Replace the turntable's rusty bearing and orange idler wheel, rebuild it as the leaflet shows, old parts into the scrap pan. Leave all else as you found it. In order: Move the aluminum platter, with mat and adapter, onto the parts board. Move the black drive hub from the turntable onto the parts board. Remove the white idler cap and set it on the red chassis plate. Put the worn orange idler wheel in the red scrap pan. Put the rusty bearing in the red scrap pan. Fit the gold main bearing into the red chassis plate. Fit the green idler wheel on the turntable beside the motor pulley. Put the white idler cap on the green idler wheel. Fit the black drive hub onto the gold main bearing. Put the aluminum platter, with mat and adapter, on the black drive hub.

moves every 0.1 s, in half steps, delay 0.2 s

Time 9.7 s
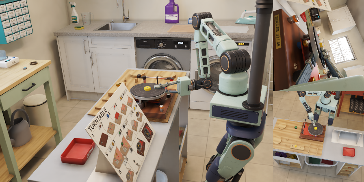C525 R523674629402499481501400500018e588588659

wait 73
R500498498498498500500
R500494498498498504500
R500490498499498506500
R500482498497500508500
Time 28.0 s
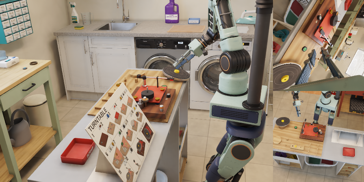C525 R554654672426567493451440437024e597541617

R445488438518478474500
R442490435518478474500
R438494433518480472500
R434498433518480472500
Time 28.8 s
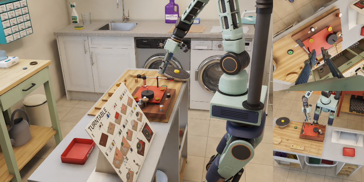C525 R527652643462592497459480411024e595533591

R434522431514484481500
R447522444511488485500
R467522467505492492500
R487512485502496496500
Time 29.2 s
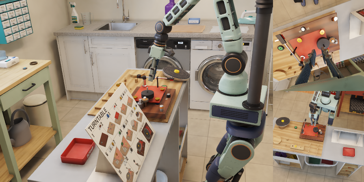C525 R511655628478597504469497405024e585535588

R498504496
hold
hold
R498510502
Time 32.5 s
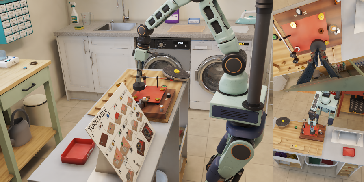C525 R493658641482598505472499404006e566545599

R430514572
R432516572
R432518572500502504500
R432520572
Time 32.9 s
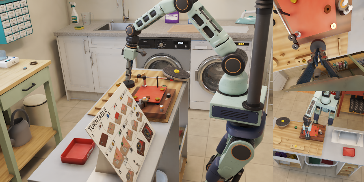C525 R479661656482598505472499404006e556555606

R432520574
R436522568
R452522550
R468520531
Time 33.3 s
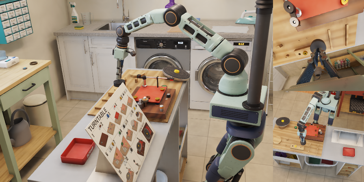C525 R464665671482598504471499404006e544573617

R485508515
R494502504
hold
hold
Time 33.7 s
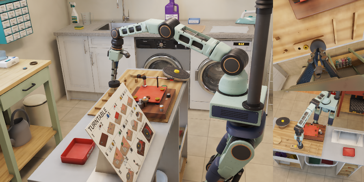C525 R457669679481598505471499404006e540588623

hold
R502502498502500498500
R502506498
R500508498502500498500
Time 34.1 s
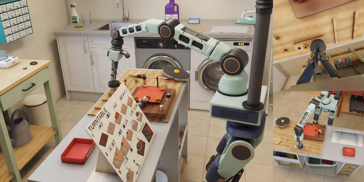C525 R457669679481598505471500404006e540588623

R500508500
R500508500
R500510500
R500510500
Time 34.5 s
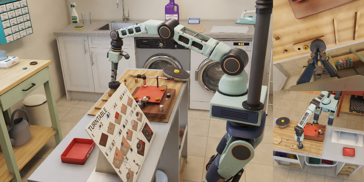C525 R457672679482598506471501404006e539589623

R500510500
R500508500
R500508500
R500508500
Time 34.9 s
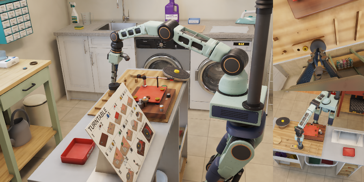C525 R457674679482598506471501404006e539590623

R500508500
R500508500
hold
R502502500
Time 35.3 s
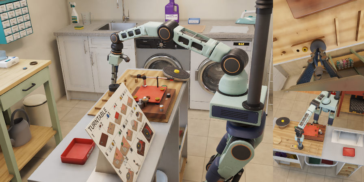C525 R457676679482598506471501404006e538591623

hold
hold
hold
R500500500500500500518
hold
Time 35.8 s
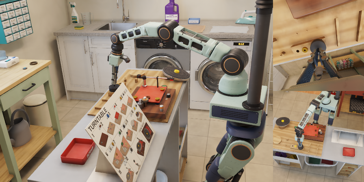C525 R457677679482598506471501404006e538590623

hold
hold
hold
hold
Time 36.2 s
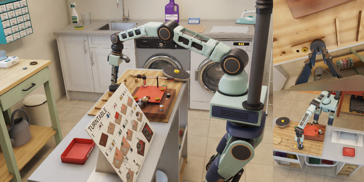C525 R457676679482598506471501404024e538591623

R500496500
R500488500
R500476500
R500464500
R507460489500498498508
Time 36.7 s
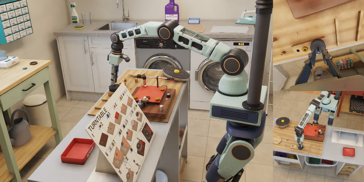C525 R457675679482598506471501404024e539590623

R518460472500494498500
R534464449500490496500
R550468427499486494500
R557476415497482494500
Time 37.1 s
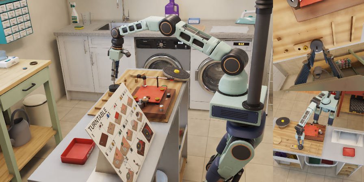C525 R460666675483598506474501403032e540583621

R561480411497480492500
R563486410499478490500
R562490408499476490500
R561492411497476490500
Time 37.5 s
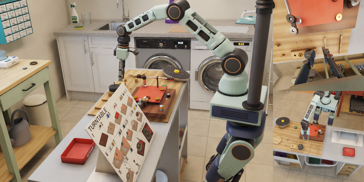C525 R472661657486599503487502401032e549563610

R563492410497476488500
R561494413499478488500
R561498411499478490500
R561500411497480490500
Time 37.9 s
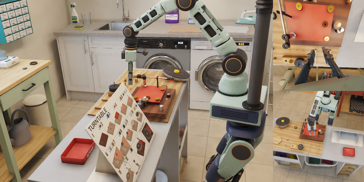C525 R487660635493600501507502400032e561548598

R561504413497482492500e535470459
R552508425499486492500
R538512447499492494500
R520512470498496496500
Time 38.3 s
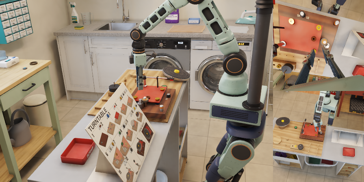C525 R500661616498600500521501402032e569541589

R507506489498498498500
R500500498
R500500500
hold
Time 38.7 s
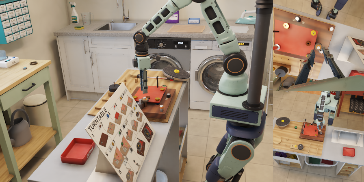C525 R503662612499600499523500403032e570541588

R500508500
R500520498
R502530498
R502534498
R500528498
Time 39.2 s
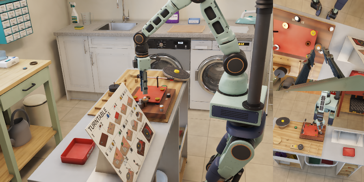C525 R503664612499600499523499403032e569541589

R500522500
R500514500
R500508500
R500504500
